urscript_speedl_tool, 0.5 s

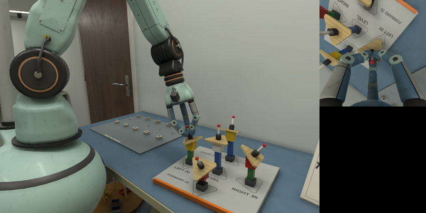R 78 226 606, 23 96 -18, -74 29 61, 3, tips 0 -11 147, 7 4 147, -8 5 147. Base. Camera 348, -1 23 97, 100 4 0

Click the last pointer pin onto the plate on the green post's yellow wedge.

speedl(in_tool([-0.002, 0.010, -0.017, 0.10, 0.00, 0.00]), a=5)
rq_move(255)
set_thumb([0.000, 0.009, -0.005])
set_index([-0.004, 0.000, -0.002])
set_middle([0.005, -0.003, -0.003])
set_base([0.000, 0.000, 0.000])
